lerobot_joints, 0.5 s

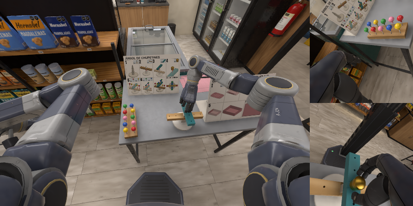R joints 25 85 -99 51 117 -107 -136, 488 -189 996, 0 0 -100, -96 28 0, 38, tips 15 20 124, 24 73 126, 6 74 125, -10 40 66, -21 39 59. L joints 10 85 97 101 -62 -114 -142, 335 439 1022, -1 0 -100, -84 55 1, 96, tips 15 12 123, 21 -106 124, 4 -106 125, -13 -107 122, -28 -104 102. Torso joints 665. Base. Head 0 52. Camera 110 1 1519, 61 0 -79, 0 -100 0
{"right_j1.pos": 25.3, "right_j2.pos": 84.5, "right_j3.pos": -99.0, "right_j4.pos": 51.0, "right_j5.pos": 116.8, "right_j6.pos": -106.8, "right_j7.pos": -136.1, "right_grip.pos": 40, "right_thumb_x.pos": 14.6, "right_thumb_y.pos": 20.1, "right_thumb_z.pos": 124.4, "right_index_x.pos": 23.9, "right_index_y.pos": 73.1, "right_index_z.pos": 125.8, "right_middle_x.pos": 6.4, "right_middle_y.pos": 73.5, "right_middle_z.pos": 125.5, "right_ring_x.pos": -10.0, "right_ring_y.pos": 40.0, "right_ring_z.pos": 66.1, "right_little_x.pos": -21.1, "right_little_y.pos": 39.0, "right_little_z.pos": 59.4, "left_j1.pos": 10.3, "left_j2.pos": 84.9, "left_j3.pos": 97.3, "left_j4.pos": 101.5, "left_j5.pos": -61.8, "left_j6.pos": -114.0, "left_j7.pos": -142.2, "left_grip.pos": 100, "left_thumb_x.pos": 15.1, "left_thumb_y.pos": 12.0, "left_thumb_z.pos": 123.1, "left_index_x.pos": 21.1, "left_index_y.pos": -105.7, "left_index_z.pos": 124.2, "left_middle_x.pos": 4.0, "left_middle_y.pos": -106.2, "left_middle_z.pos": 125.3, "left_ring_x.pos": -12.6, "left_ring_y.pos": -106.9, "left_ring_z.pos": 121.5, "left_little_x.pos": -28.2, "left_little_y.pos": -104.4, "left_little_z.pos": 102.2, "t1.pos": 664.6, "forward.pos": 0.0, "left.pos": 0.0, "turn_left.pos": 0.0, "pan.pos": 0.0, "tilt.pos": 52.0}

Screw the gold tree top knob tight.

{"right_j1.pos": 24.7, "right_j2.pos": 84.5, "right_j3.pos": -99.2, "right_j4.pos": 50.4, "right_j5.pos": 116.2, "right_j6.pos": -107.3, "right_j7.pos": -137.2, "right_grip.pos": 40, "right_thumb_x.pos": 14.7, "right_thumb_y.pos": 20.0, "right_thumb_z.pos": 124.4, "right_index_x.pos": 23.9, "right_index_y.pos": 72.8, "right_index_z.pos": 125.8, "right_middle_x.pos": 6.4, "right_middle_y.pos": 73.9, "right_middle_z.pos": 125.5, "right_ring_x.pos": -10.0, "right_ring_y.pos": 40.0, "right_ring_z.pos": 65.3, "right_little_x.pos": -20.8, "right_little_y.pos": 38.9, "right_little_z.pos": 59.5, "left_j1.pos": 10.3, "left_j2.pos": 84.9, "left_j3.pos": 97.4, "left_j4.pos": 101.4, "left_j5.pos": -61.9, "left_j6.pos": -114.0, "left_j7.pos": -142.2, "left_grip.pos": 100, "left_thumb_x.pos": 15.0, "left_thumb_y.pos": 12.0, "left_thumb_z.pos": 123.1, "left_index_x.pos": 21.1, "left_index_y.pos": -105.7, "left_index_z.pos": 124.2, "left_middle_x.pos": 4.0, "left_middle_y.pos": -106.2, "left_middle_z.pos": 125.3, "left_ring_x.pos": -12.6, "left_ring_y.pos": -106.9, "left_ring_z.pos": 121.5, "left_little_x.pos": -28.2, "left_little_y.pos": -104.4, "left_little_z.pos": 102.2, "t1.pos": 664.8, "forward.pos": 0.0, "left.pos": 0.0, "turn_left.pos": 0.0, "pan.pos": 0.0, "tilt.pos": 52.0}
